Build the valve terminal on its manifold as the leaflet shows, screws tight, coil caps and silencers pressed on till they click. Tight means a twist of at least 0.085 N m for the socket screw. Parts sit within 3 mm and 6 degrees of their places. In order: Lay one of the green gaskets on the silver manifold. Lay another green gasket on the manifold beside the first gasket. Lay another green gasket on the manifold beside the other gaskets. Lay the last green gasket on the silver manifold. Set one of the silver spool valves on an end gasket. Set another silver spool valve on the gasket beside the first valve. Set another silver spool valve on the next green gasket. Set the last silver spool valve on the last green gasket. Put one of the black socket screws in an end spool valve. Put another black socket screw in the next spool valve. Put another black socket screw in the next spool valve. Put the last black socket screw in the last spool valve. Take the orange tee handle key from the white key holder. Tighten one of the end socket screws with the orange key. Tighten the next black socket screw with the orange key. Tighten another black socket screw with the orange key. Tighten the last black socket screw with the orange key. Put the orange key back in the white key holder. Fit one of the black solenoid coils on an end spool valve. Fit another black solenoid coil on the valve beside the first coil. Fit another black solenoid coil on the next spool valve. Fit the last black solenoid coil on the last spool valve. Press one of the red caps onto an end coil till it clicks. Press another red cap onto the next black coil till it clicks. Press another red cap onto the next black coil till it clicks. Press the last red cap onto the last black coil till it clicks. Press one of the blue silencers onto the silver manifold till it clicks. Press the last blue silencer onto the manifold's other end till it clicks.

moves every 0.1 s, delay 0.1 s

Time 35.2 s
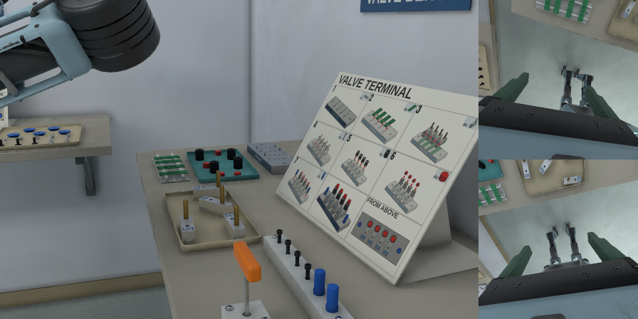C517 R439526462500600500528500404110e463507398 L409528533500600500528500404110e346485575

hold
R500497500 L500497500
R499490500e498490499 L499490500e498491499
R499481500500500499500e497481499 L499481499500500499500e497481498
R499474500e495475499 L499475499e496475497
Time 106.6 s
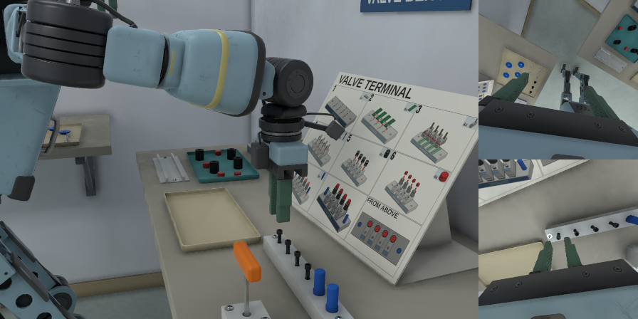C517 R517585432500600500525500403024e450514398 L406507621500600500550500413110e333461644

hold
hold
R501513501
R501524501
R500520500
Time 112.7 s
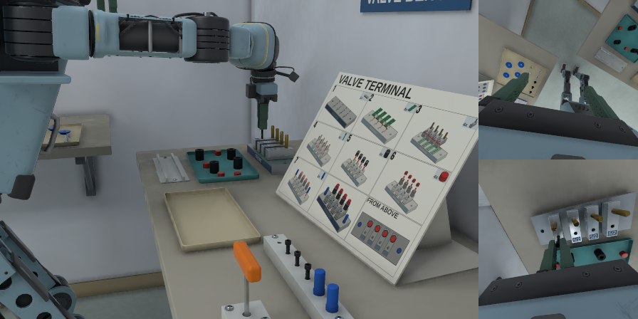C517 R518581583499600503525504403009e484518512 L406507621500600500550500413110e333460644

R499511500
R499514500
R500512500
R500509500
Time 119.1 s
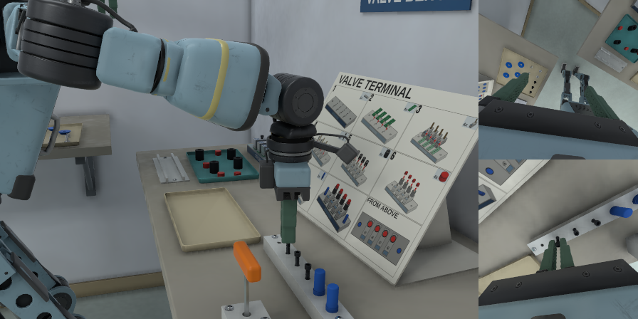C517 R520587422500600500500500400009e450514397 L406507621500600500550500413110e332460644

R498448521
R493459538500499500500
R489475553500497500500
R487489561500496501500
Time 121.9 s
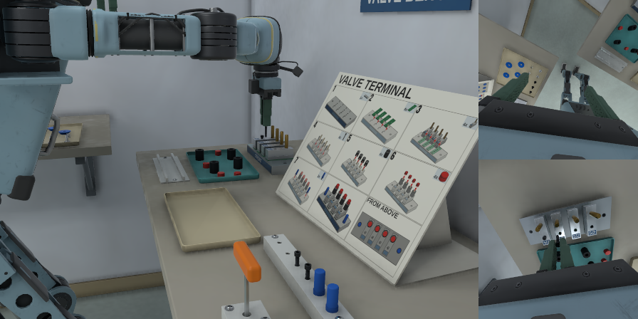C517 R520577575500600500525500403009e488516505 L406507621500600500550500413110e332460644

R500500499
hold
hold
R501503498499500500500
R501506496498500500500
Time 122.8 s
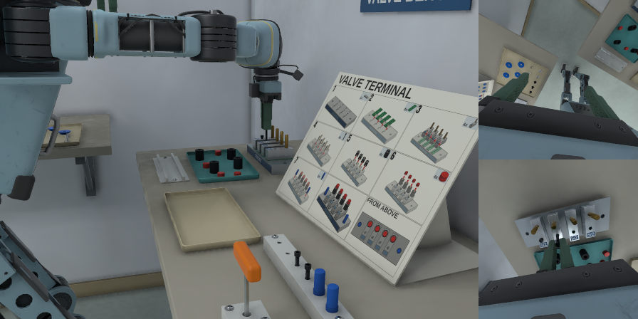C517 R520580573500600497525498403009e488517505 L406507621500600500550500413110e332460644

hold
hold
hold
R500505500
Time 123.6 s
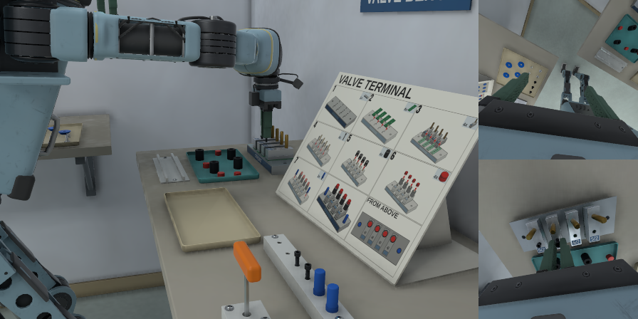C517 R520586573500600498525498403009e488520505 L406507621500600500550500413110e332460644

R500506499
R500503499
hold
hold
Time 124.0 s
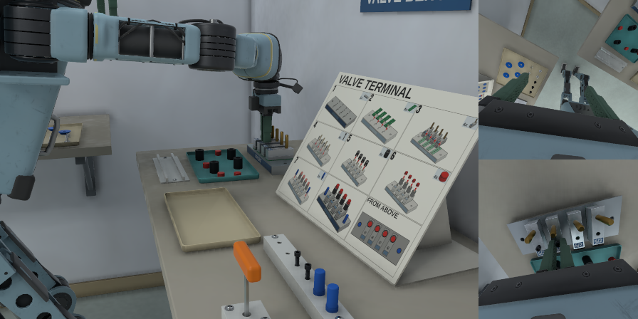C517 R520588573500600498525498403009e488522505 L406507621500600500550500413110e332460644

R500500500500500500514
R500500499500500500511
hold
R500500500
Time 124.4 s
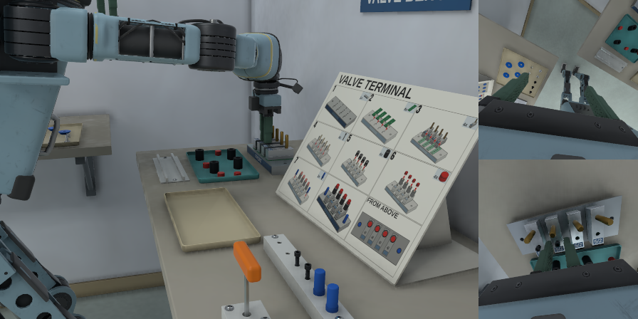C517 R520588573500600498525498403020e488522505 L406507621500600500550500413110e332460644

hold
hold
hold
R499481497
R497464492500500500504e508477486
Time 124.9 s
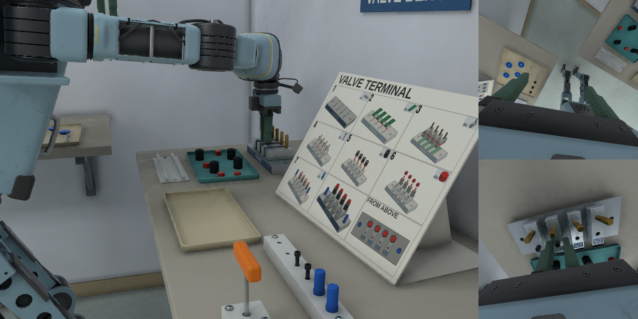C517 R520588573500600498525498403020e488522505 L406507621500600500550500413110e332460644

R491465478500502500500
R482480464500502500497
R479490453501503500500
R477496446501503501500
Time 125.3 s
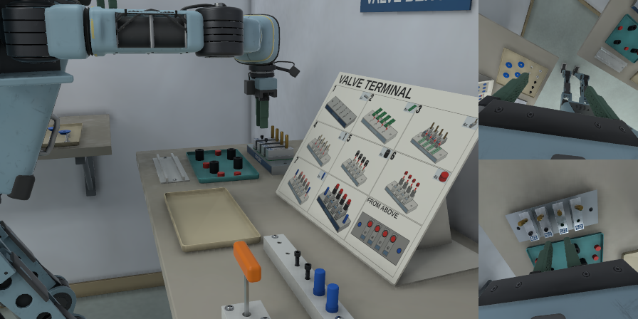C517 R516576564501600498524498403021e493513492 L406507622500600500550500413110e332460644

R478499440501503501500
R480499437501503501500
R485499435500503501500
R491500436500503501506
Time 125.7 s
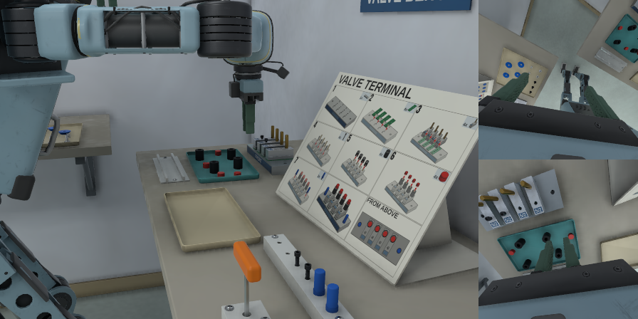C517 R506575540501600500519500402021e495512464 L406507621500600500550500413110e332460644

R496501436500503501500e483497439
R501500436500503501500
R506499437500503501497
R510501438499503500500
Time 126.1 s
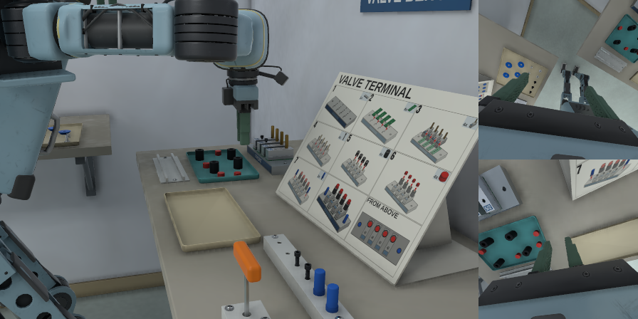C517 R504574512500600501515501401027e488511437 L406507621500600500550500413110e332460644

R512501437499503500500
R512501436499503500500
R512500435500503500500
R513499436500503500500
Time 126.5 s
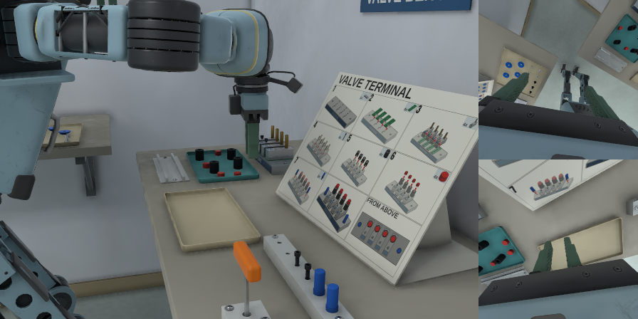C517 R508575485500600500511500401024e474513416 L406507621500600500550500413110e332460644

R513500436499503500500
R511501437499503500500
R511502437500503500500
R512502437500503500500
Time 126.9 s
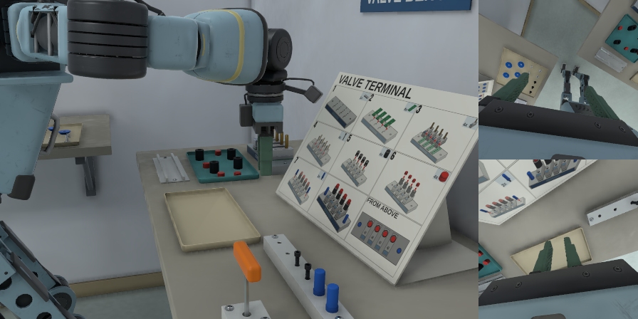C517 R513575457500600500506500400024e459513403 L406507621500600500550500413110e332460644

R513501437499503500500e479503488
R514501437499503500500e483505491 Le500500500
R514504440500503500500
R513510446500503499500
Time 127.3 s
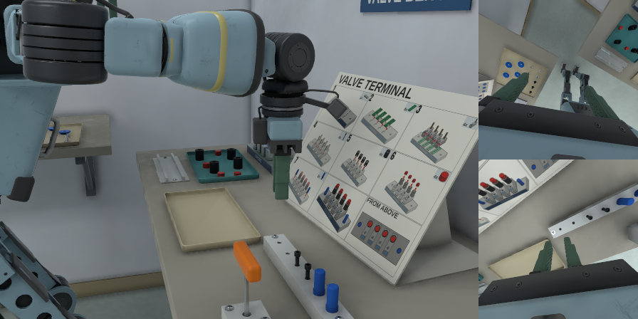C517 R518576430499600500502500400024e449514397 L406507621500600500550500413110e333461644

R508521459
R505523478
R503518492
R501509498
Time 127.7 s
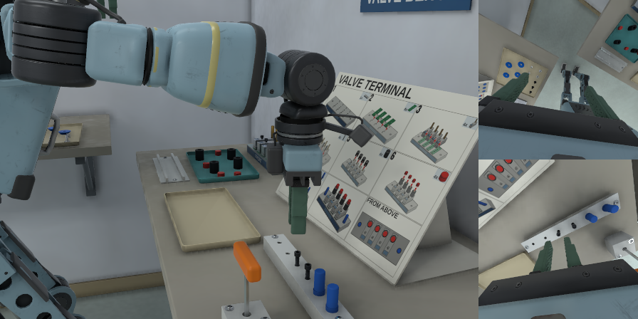C517 R522582413500600501500501400024e448514396 L406507621500600500550500413110e332460644

hold
hold
hold
hold
R500513502
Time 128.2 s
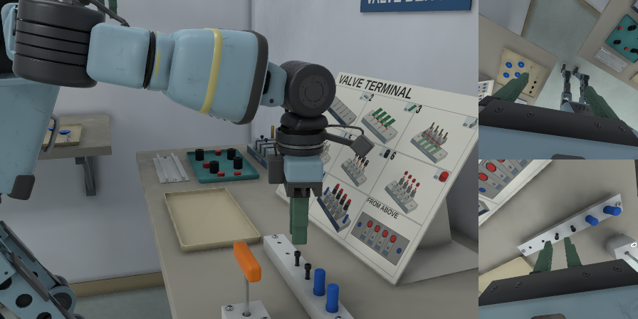C517 R522584412500600500500500400024e448514397 L406507621500600500550500413110e332460644

R500525504
R500521503
R501510500
R500503500
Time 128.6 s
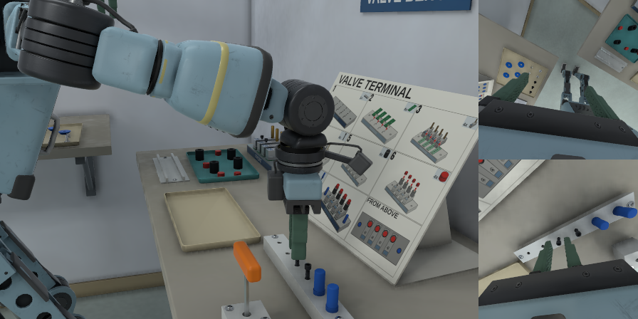C517 R522591413500600500500500400024e450514398 L406507621500600500550500413110e332460644

hold
R500500500500500500476
hold
R500500500
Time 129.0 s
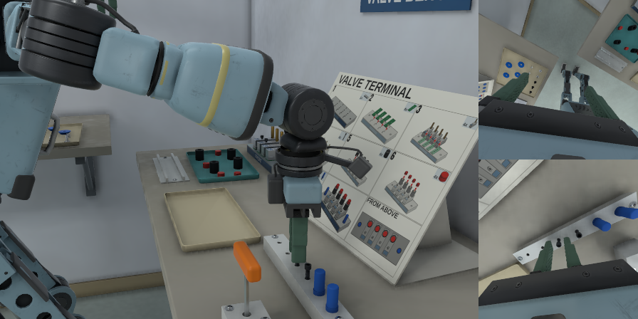C517 R523592413500600500499500400016e450514398 L406507621500600500550500413110e332460644

hold
hold
hold
R500484500
R500466501
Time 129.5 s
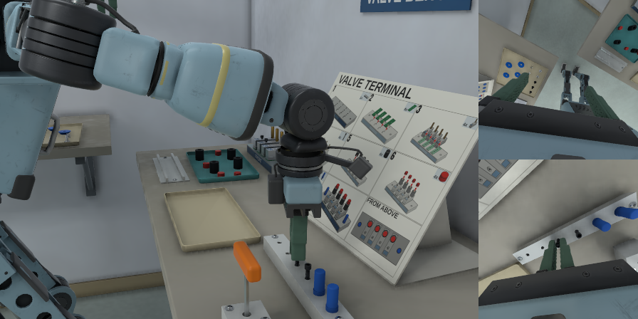C517 R523592413500600500500500400009e450514398 L406507621500600500550500413110e332460644

R498453506
R495450515e494500496
R492458531500499501500e499502500
R489471546500497501500
